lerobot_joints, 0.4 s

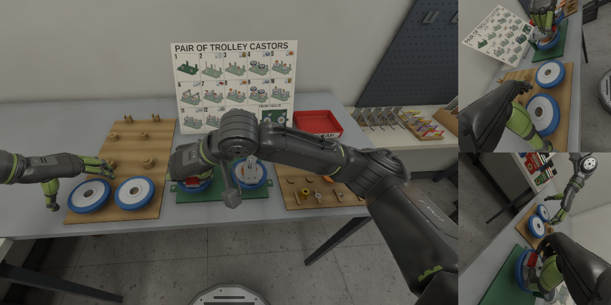R joints 67 16 -69 115 62 -73 -10, 378 95 78, 31 3 -95, -9 100 0, 18, tips 18 23 107, 17 69 108, 6 44 67, -10 42 60, -22 41 54. L joints 119 101 -120 120 102 -57 -30, 355 365 60, 1 0 -100, -69 72 -1, 96, tips 15 19 119, 21 -113 120, 4 -114 121, -12 -114 117, -28 -111 97. Torso joints 381. Base. Head 0 48. Camera 100 3 490, 67 0 -74, 0 -100 0
{"right_j1.pos": 67.2, "right_j2.pos": 16.4, "right_j3.pos": -69.2, "right_j4.pos": 115.0, "right_j5.pos": 61.7, "right_j6.pos": -72.5, "right_j7.pos": -9.9, "right_grip.pos": 19, "right_thumb_x.pos": 17.5, "right_thumb_y.pos": 23.2, "right_thumb_z.pos": 106.9, "right_index_x.pos": 17.1, "right_index_y.pos": 69.0, "right_index_z.pos": 108.1, "right_middle_x.pos": 6.3, "right_middle_y.pos": 44.2, "right_middle_z.pos": 67.4, "right_ring_x.pos": -9.7, "right_ring_y.pos": 41.8, "right_ring_z.pos": 60.0, "right_little_x.pos": -21.6, "right_little_y.pos": 40.8, "right_little_z.pos": 54.3, "left_j1.pos": 118.5, "left_j2.pos": 100.5, "left_j3.pos": -119.9, "left_j4.pos": 120.2, "left_j5.pos": 102.1, "left_j6.pos": -57.2, "left_j7.pos": -30.4, "left_grip.pos": 100, "left_thumb_x.pos": 14.9, "left_thumb_y.pos": 19.2, "left_thumb_z.pos": 119.2, "left_index_x.pos": 20.9, "left_index_y.pos": -113.2, "left_index_z.pos": 120.0, "left_middle_x.pos": 4.3, "left_middle_y.pos": -113.8, "left_middle_z.pos": 121.3, "left_ring_x.pos": -12.5, "left_ring_y.pos": -114.4, "left_ring_z.pos": 117.3, "left_little_x.pos": -28.1, "left_little_y.pos": -111.4, "left_little_z.pos": 97.3, "t1.pos": 381.0, "forward.pos": 0.0, "left.pos": 0.0, "turn_left.pos": 0.0, "pan.pos": 0.1, "tilt.pos": 48.1}

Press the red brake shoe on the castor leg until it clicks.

{"right_j1.pos": 67.2, "right_j2.pos": 16.4, "right_j3.pos": -69.2, "right_j4.pos": 115.0, "right_j5.pos": 61.7, "right_j6.pos": -72.5, "right_j7.pos": -9.9, "right_grip.pos": 24, "right_thumb_x.pos": 16.5, "right_thumb_y.pos": 20.2, "right_thumb_z.pos": 106.9, "right_index_x.pos": 16.0, "right_index_y.pos": 73.0, "right_index_z.pos": 108.1, "right_middle_x.pos": 6.3, "right_middle_y.pos": 43.2, "right_middle_z.pos": 72.1, "right_ring_x.pos": -9.7, "right_ring_y.pos": 41.3, "right_ring_z.pos": 62.0, "right_little_x.pos": -21.6, "right_little_y.pos": 39.6, "right_little_z.pos": 57.9, "left_j1.pos": 118.5, "left_j2.pos": 100.5, "left_j3.pos": -119.9, "left_j4.pos": 120.2, "left_j5.pos": 102.1, "left_j6.pos": -57.2, "left_j7.pos": -30.4, "left_grip.pos": 100, "left_thumb_x.pos": 15.0, "left_thumb_y.pos": 19.5, "left_thumb_z.pos": 119.1, "left_index_x.pos": 20.9, "left_index_y.pos": -113.2, "left_index_z.pos": 120.1, "left_middle_x.pos": 4.3, "left_middle_y.pos": -114.0, "left_middle_z.pos": 121.3, "left_ring_x.pos": -12.5, "left_ring_y.pos": -114.4, "left_ring_z.pos": 117.4, "left_little_x.pos": -28.5, "left_little_y.pos": -111.1, "left_little_z.pos": 97.7, "t1.pos": 381.0, "forward.pos": 0.0, "left.pos": -0.1, "turn_left.pos": 0.0, "pan.pos": 0.2, "tilt.pos": 48.0}
